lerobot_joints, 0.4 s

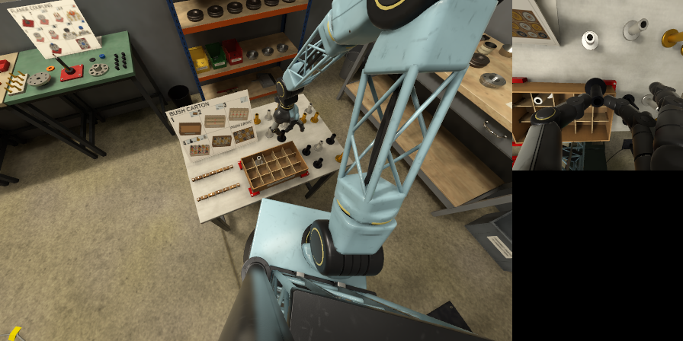R joints -13 30 12 119 -18 32 94, 587 202 165, 4 -5 -100, 56 -82 7, 19, tips 0 -23 175, 30 96 175, 0 19 177, -30 95 176. Torso joints 557. Base. Head 13 65. Camera 0 217 886, 42 9 -90, 22 -98 0
{"j1.pos": -12.7, "j2.pos": 29.7, "j3.pos": 12.1, "j4.pos": 119.2, "j5.pos": -18.5, "j6.pos": 32.0, "j7.pos": 94.5, "grip.pos": 12, "thumb_x.pos": 0.0, "thumb_y.pos": -22.7, "thumb_z.pos": 175.3, "index_x.pos": 30.3, "index_y.pos": 96.3, "index_z.pos": 175.1, "middle_x.pos": 0.0, "middle_y.pos": 19.3, "middle_z.pos": 177.5, "ring_x.pos": -30.3, "ring_y.pos": 94.6, "ring_z.pos": 176.1, "t1.pos": 557.0, "forward.pos": 0.0, "left.pos": 0.0, "turn_left.pos": 0.0, "pan.pos": 12.7, "tilt.pos": 64.8}

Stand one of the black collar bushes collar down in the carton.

{"j1.pos": -17.8, "j2.pos": 26.5, "j3.pos": 12.9, "j4.pos": 125.6, "j5.pos": -19.2, "j6.pos": 29.6, "j7.pos": 101.8, "grip.pos": 3, "thumb_x.pos": 0.0, "thumb_y.pos": -14.2, "thumb_z.pos": 172.6, "index_x.pos": 30.3, "index_y.pos": 95.1, "index_z.pos": 175.7, "middle_x.pos": 0.0, "middle_y.pos": 6.4, "middle_z.pos": 172.5, "ring_x.pos": -30.3, "ring_y.pos": 94.1, "ring_z.pos": 176.5, "t1.pos": 558.3, "forward.pos": 0.2, "left.pos": 0.0, "turn_left.pos": 0.0, "pan.pos": 12.6, "tilt.pos": 64.8}
